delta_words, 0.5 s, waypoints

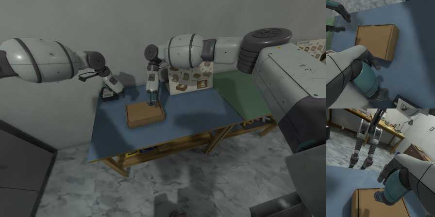R -48 461 474, 2 100 -6, -22 -5 -97, 30, tips 22 33 153, 29 83 154, 6 83 154. L -316 484 570, -30 84 44, -85 -45 27, 41, tips 22 -18 153, 22 -104 154, 8 -55 93. Base. Head -13 48. Camera 645, 0 75 66, 100 0 0

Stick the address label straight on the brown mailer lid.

R right 8 down 6 away 32 tipaway 1 cw 22 open 1t500500500i500500500m500500500 L left 78 down 12 away 10 tipaway 14 cw 28 tipleft 20 close 24t500487500i501520500m500500500 B500500500 E500500
